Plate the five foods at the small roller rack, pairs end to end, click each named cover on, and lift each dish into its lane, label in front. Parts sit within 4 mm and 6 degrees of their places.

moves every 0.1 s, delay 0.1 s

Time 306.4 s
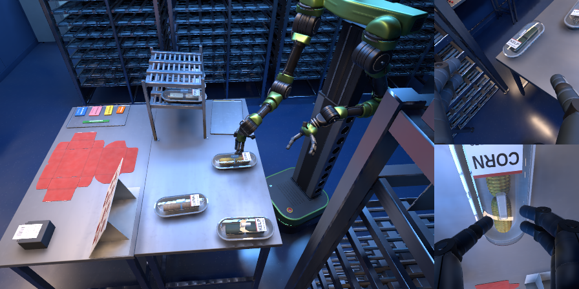C544 R531791539481597487513489401034t500474645i512525647m488525647e596718596 L607742492454551427433534566117t500568646i512434647m488434647e725709550

R497505501
R495511502
R494520502
R495526501
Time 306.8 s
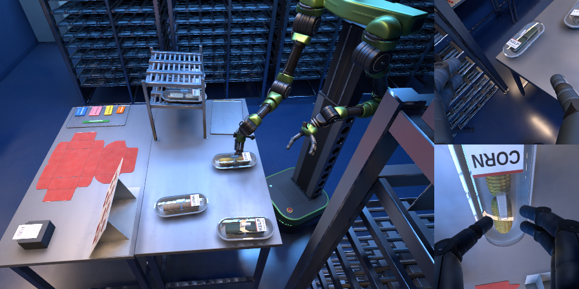C544 R530794540481597487513489401034t500474645i512525647m488525647e594717595 L606742492454551427433534566117t500568646i512434647m488434647e725709550

R497526501
R499521501
R500513501
hold
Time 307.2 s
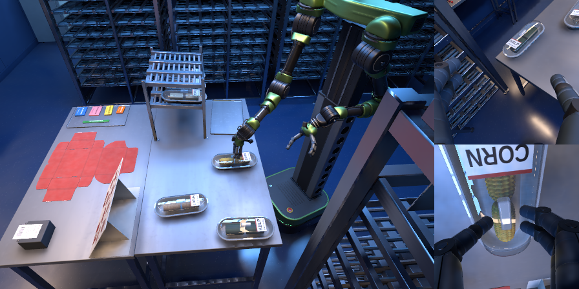C544 R528802540481597487513489401034t500474645i512525647m488525647e592715592 L606742492454551427433534566117t500568646i512434647m488434647e725709550

hold
Rt500504500i500495500m500494500
hold
Ri500495500
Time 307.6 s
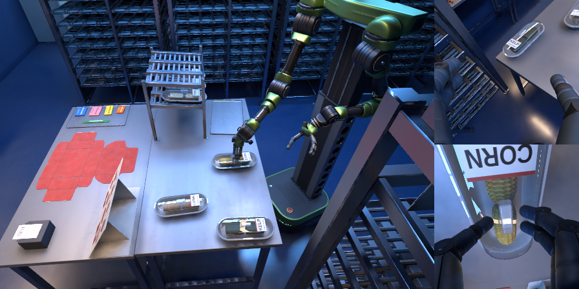C544 R528802540481597487513489401031t500475645i512523647m488523647e592714592 L607742492454551427433534566117t500568646i512434647m488434647e725709550

Rt500504500i500495500m500494499
Rt500504500i500495500m500494500
Rt500504500i500495500
Rt500505500i500495500m500500499
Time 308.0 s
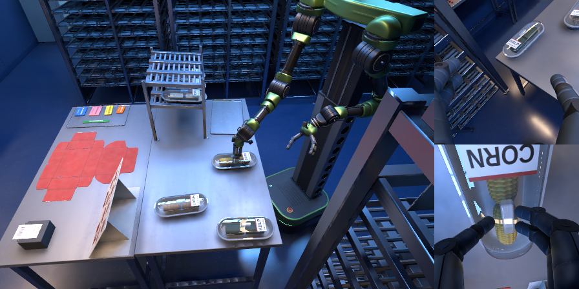C544 R528802540481597487513490401023t500477645i512517647m488517647e592714592 L606742492454551427433534566117t500568646i512434647m488434647e725709550

Ri500495500m500501499
R501501500t500505500i500500499
Rt500505500i500501499
Rt500505500
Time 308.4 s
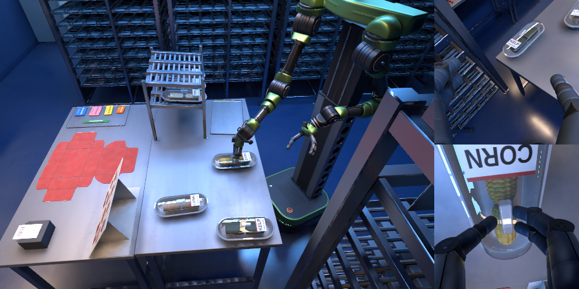C544 R528802540481597487513490401019t500480645i512516647m488517646e592714592 L606742492454551427433534566117t500568646i512434647m488434647e725709550

Rt500505500
Rt500505500
Rt500505500
Rt500505500
Rt500506497i500496499m500496499
